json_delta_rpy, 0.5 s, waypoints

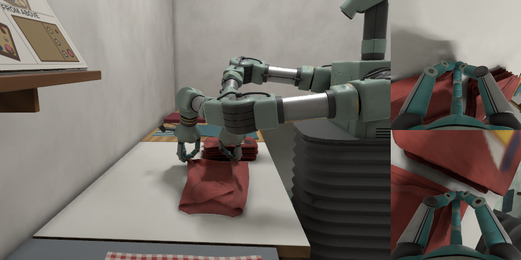R 430 -126 35, -6 -50 -87, -100 0 7, 1, tips 0 -8 148, 6 5 149, -7 5 148. L 606 -105 35, 15 -37 -92, 53 -76 39, 0, tips 0 7 147, 7 -6 148, -7 0 144. Base. Camera 420 1055 368, 12 -97 -20, -99 -12 -2

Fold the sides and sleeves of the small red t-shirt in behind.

{"right": {"position": {"x": 2.6, "y": 0.4, "z": -2.7}, "rotation": {"roll": 0.0, "pitch": -0.1, "yaw": 0.0}, "grip": 0.00, "thumb": {"thumb_x": 0.0, "thumb_y": 1.0, "thumb_z": -4.0}, "index": {"index_x": -2.0, "index_y": -3.0, "index_z": -6.0}, "middle": {"middle_x": 3.0, "middle_y": -2.0, "middle_z": -5.0}}, "left": {"position": {"x": 2.0, "y": -0.5, "z": -3.2}, "rotation": {"roll": 0.1, "pitch": -0.8, "yaw": 0.3}, "grip": 0.17, "thumb": {"thumb_x": 0.0, "thumb_y": -24.1, "thumb_z": -16.1}, "index": {"index_x": -28.1, "index_y": 18.1, "index_z": -23.8}, "middle": {"middle_x": 24.1, "middle_y": 9.8, "middle_z": -17.0}}}
